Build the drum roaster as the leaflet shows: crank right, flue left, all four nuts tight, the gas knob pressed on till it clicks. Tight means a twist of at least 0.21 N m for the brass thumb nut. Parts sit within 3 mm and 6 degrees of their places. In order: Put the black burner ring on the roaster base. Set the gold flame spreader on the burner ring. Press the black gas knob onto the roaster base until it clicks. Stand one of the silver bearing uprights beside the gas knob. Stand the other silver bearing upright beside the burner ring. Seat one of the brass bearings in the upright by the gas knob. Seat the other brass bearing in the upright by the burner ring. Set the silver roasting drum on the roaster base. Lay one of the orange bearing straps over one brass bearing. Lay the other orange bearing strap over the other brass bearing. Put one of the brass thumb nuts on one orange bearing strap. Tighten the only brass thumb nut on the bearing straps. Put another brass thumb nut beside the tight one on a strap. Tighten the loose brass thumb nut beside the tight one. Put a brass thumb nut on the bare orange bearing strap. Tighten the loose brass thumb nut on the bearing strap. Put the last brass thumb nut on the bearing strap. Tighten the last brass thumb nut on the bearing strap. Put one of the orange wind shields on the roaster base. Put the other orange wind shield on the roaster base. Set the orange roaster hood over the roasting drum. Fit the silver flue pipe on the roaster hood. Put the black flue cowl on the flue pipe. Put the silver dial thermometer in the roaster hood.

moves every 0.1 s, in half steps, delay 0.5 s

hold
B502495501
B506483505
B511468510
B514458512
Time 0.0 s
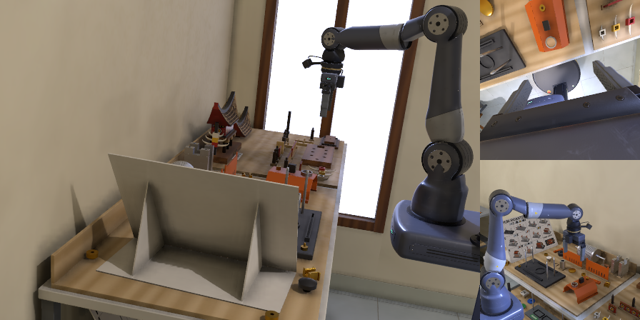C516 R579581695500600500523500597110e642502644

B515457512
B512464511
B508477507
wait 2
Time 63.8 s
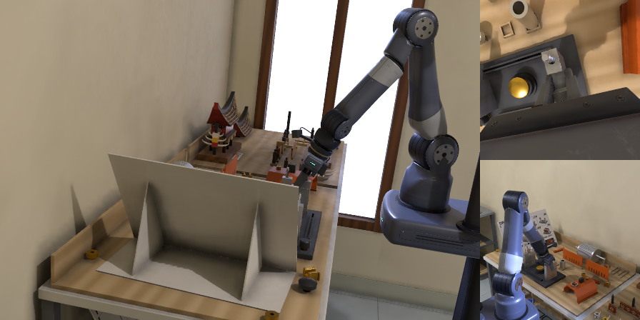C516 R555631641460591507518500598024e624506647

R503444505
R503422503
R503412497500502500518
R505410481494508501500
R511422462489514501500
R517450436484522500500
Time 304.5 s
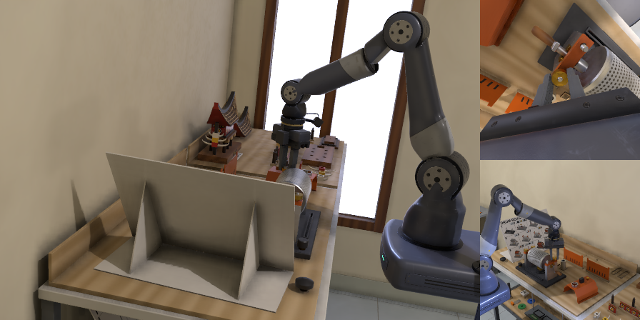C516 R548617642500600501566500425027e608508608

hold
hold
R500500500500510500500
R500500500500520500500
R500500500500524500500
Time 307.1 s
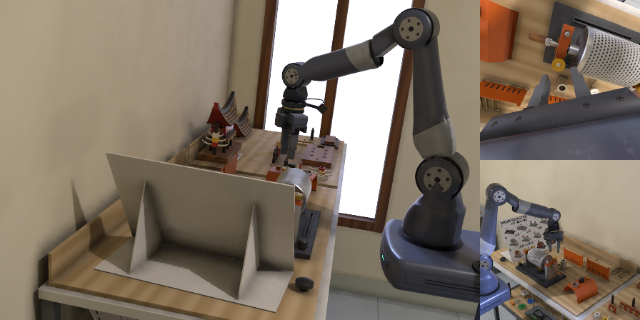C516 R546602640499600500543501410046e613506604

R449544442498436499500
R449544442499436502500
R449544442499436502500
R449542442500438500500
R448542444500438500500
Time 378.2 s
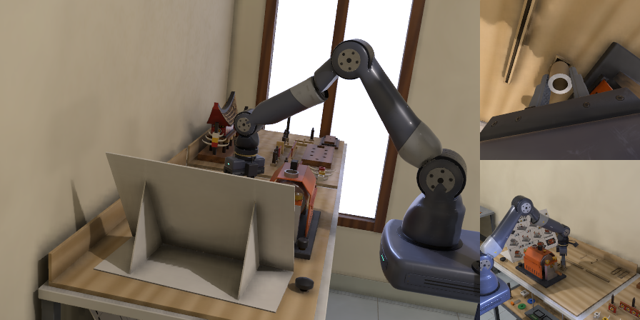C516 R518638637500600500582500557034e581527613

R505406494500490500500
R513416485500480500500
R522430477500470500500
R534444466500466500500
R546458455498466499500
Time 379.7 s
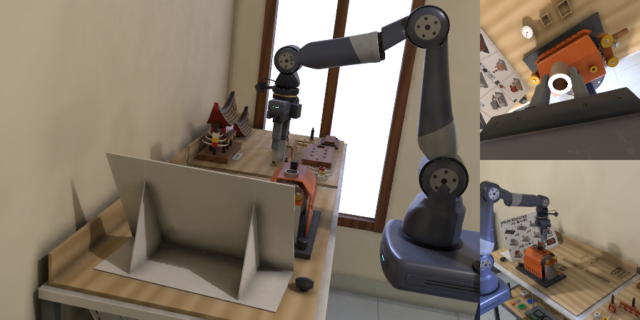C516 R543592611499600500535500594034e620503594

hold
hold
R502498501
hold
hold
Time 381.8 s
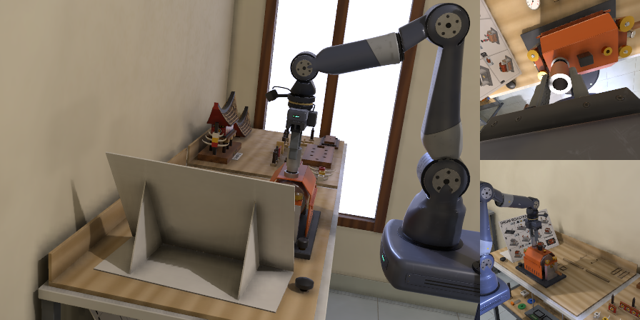C516 R549594604500600500521500598034e625502592

R503510500
R503506500
hold
R500500500
hold
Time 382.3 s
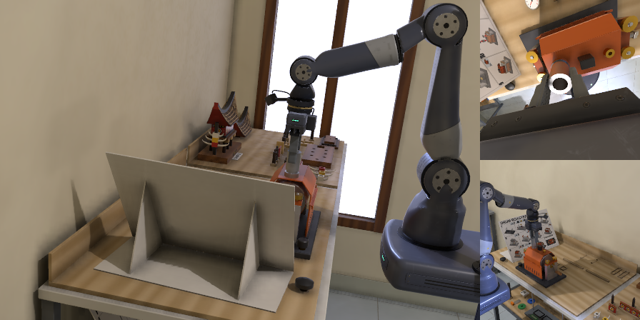C516 R549597604500600500521500598034e624502592

R500500500500500500514
R500500500500500500510
hold
R502500501
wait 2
R501472498
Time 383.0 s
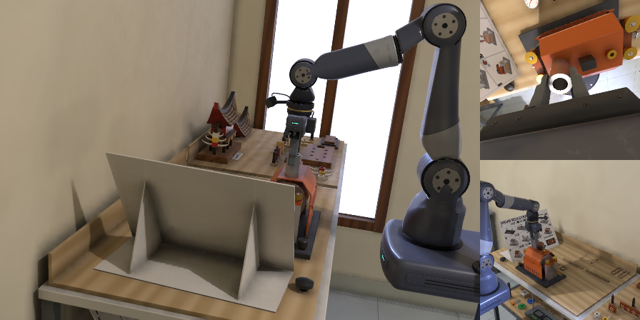C516 R549599604500600500521500598039e623502592

R501446496
R506432484500500503500
R508436465501500506516
R516472437502500507500
R521514416502500507500
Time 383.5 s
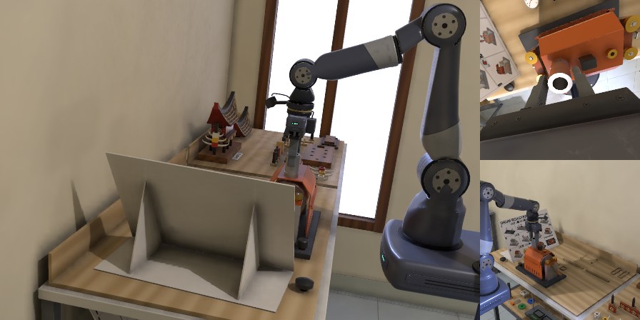C516 R549598604500600500521500598044e624502592

R525534407501498508500
R525538404500498510500
R526540410500500510500
R524540411501500508500
R526540410501498508500
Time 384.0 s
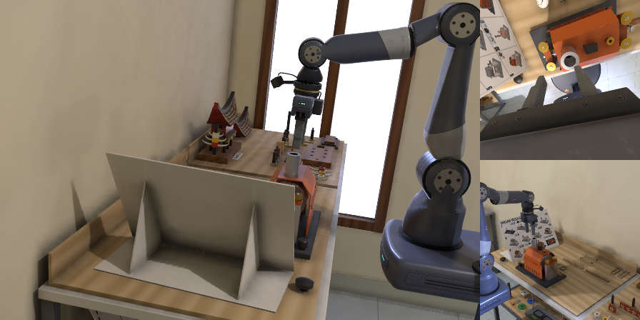C516 R551586593496600501521500598060e634500590

R525542407500498510500
R524540408500498510500
R524540411501498508500
R522550414502500510500
R519562417501500511500
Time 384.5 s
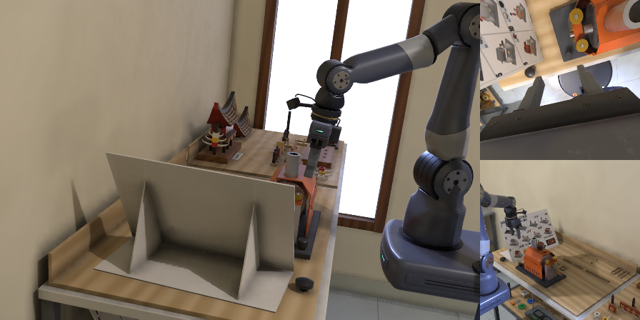C516 R557596568487599503520500598060e637500588

R505576434501498511500
R491588454500498510500
R479596475499498507500
R472598493
R475582502
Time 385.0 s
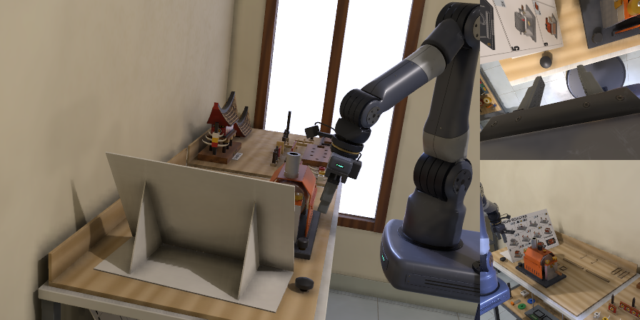C516 R564609543478597505519499598060e629501580

R483560504
R492532504
hold
hold
hold
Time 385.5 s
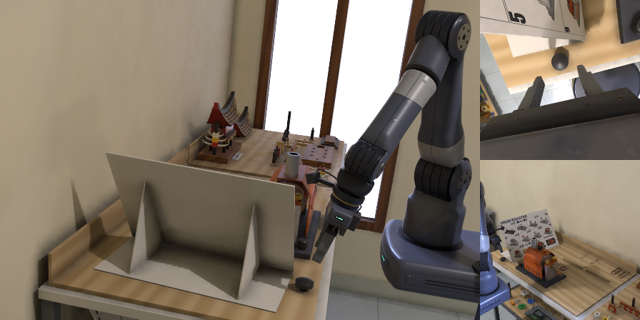C516 R559633534472596506518499598060e612509563

R495516503
R491534505
R491538505
R492530504
R496518502
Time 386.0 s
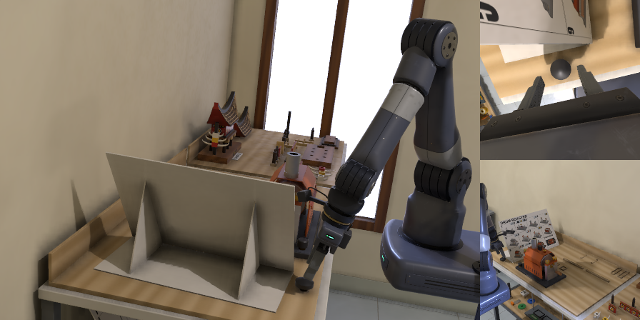C516 R558639534471596505518500598060e609511561

hold
hold
R500498503500500500471
hold
hold
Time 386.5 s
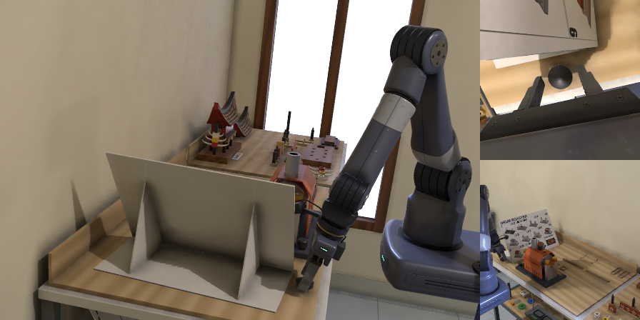C516 R555647535471596505518500598060e602516557

hold
hold
hold
hold
hold
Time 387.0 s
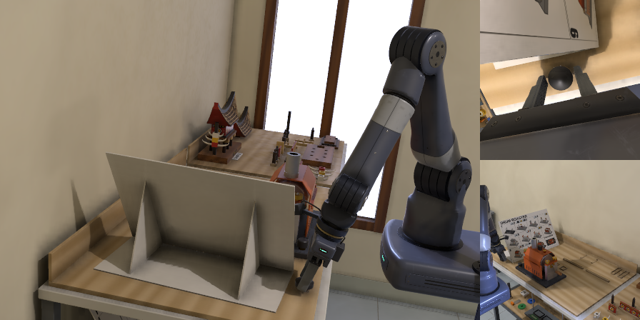C516 R555647535471596505518500598041e602516557

R502470501
R502436501
R503412500
R503400500
R500390500
R498388499
R497388500
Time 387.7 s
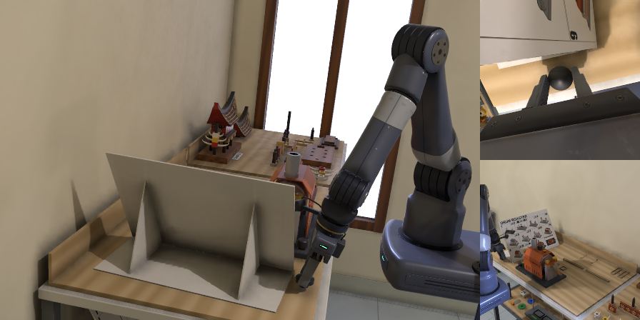C516 R555641535471596505518500598040e606512560

R495388506
R495396525500502500500
R496406549
R495426574500502500500
R493450593
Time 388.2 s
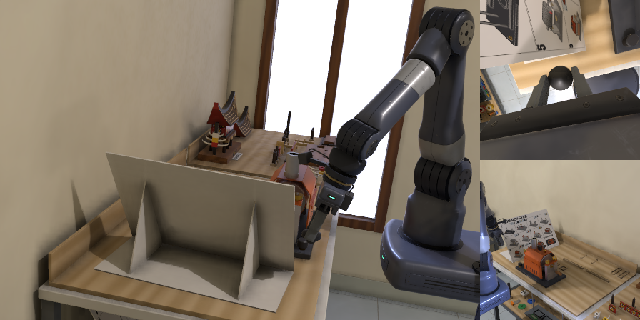C516 R555611534471596505518500598040e623503575

R490468603
R489478608502502501500
R487486609
R486490613503502500500
R486492613
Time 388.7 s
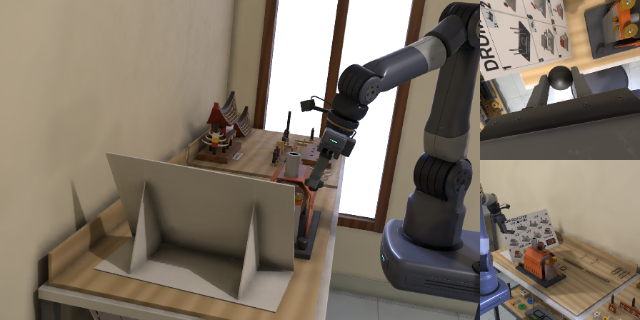C516 R554589549472596505519501598040e637500587

R488492612500502500500
R488492612
R487494609502502501500
R489508585
R491522558503502500500
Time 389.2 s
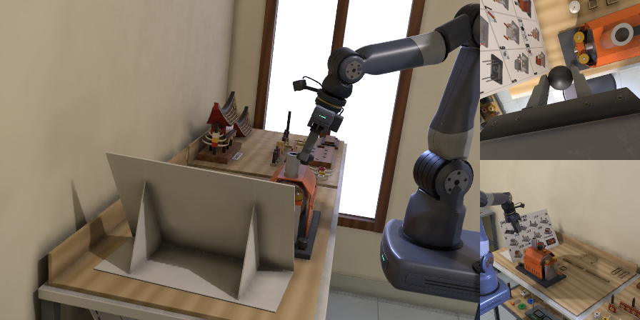C516 R551585579472596505520500598040e646500591

R494518529
hold
hold
R500500500
hold
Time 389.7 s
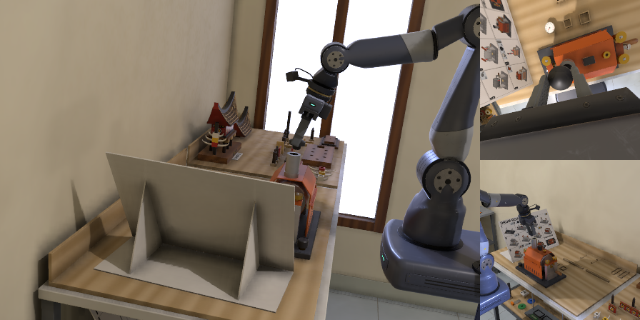C516 R548586603471596506521501598040e643500589

hold
hold
R500502500
hold
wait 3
R500500503
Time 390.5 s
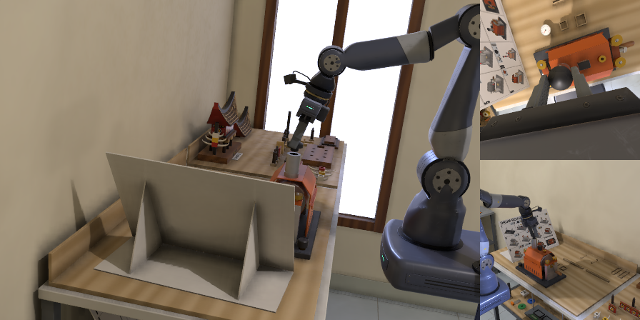C516 R547586604472596506521500598040e642500589

R500504503
R502508501
R500510500
R500510500
R502512501
R502512501
R500512500
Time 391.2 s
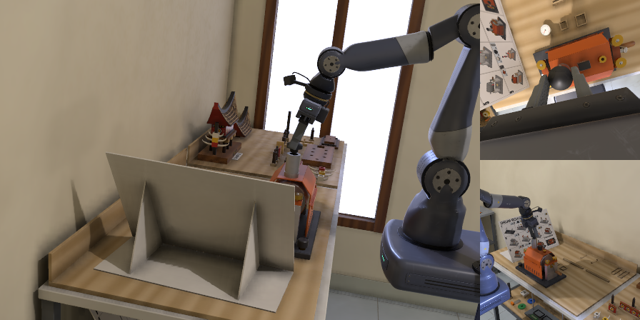C516 R547588604472596506521500598040e642500589

R500510500
R500506500
hold
hold
R500500500
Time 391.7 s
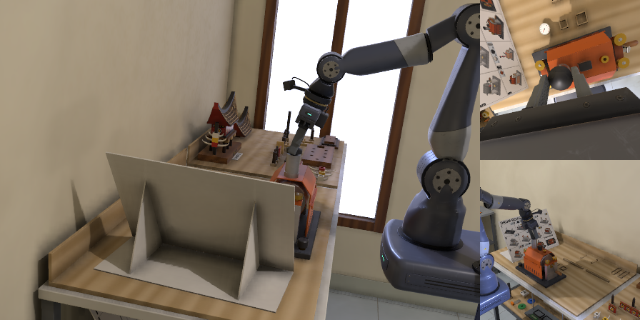C516 R547591604472596506521500598040e641500590

hold
hold
hold
R502500501500500500514
R502500501500500500510
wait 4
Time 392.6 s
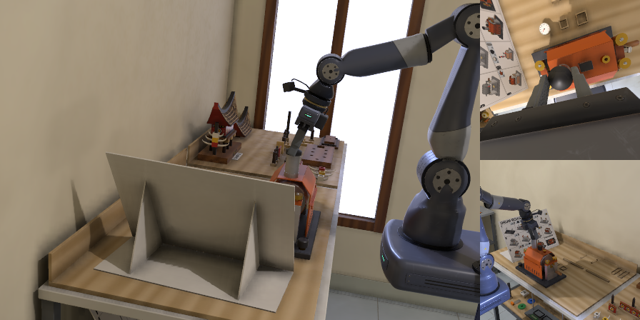C516 R547591604472596506522500598040e640500590

R508478499
R511458499500502500508
R487458500495512496500
R453476500491524492500
R425498500491530490500
R409510500489532488500
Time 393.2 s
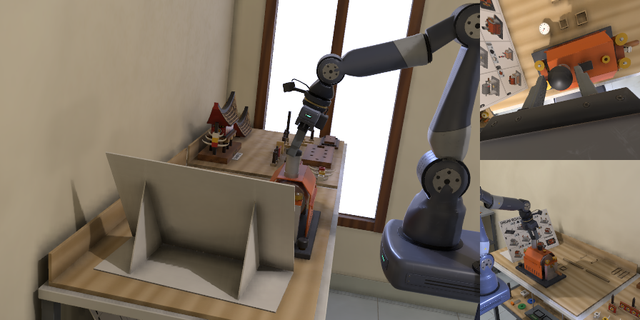C516 R548591604472596506522500598050e642500589

R405518502489532488500
R408520504491532490500
R419526503493532489500
R433536502493534489500
R449548502493534489500
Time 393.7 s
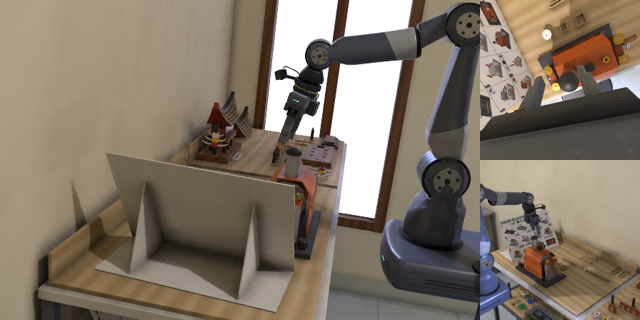C516 R537584604479598505539504592058e626501591

R462560502495534491500
R480576502496532489500
R496588499496528489500
R501594498497518495500
R503600500
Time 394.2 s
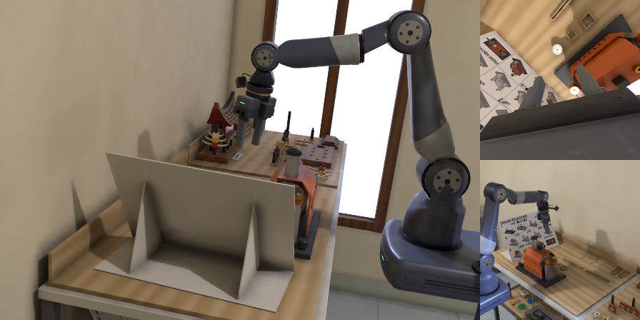C516 R515592604491600502567504574058e598511594

R503602500
R504598498
R504582498
R503560500
R503532500
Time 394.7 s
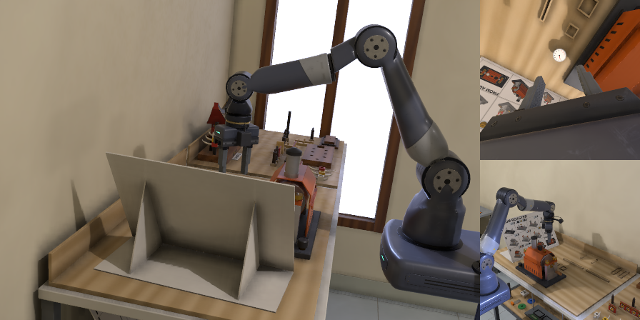C516 R511616604500600500583500556058e584520596

hold
hold
hold
hold
hold
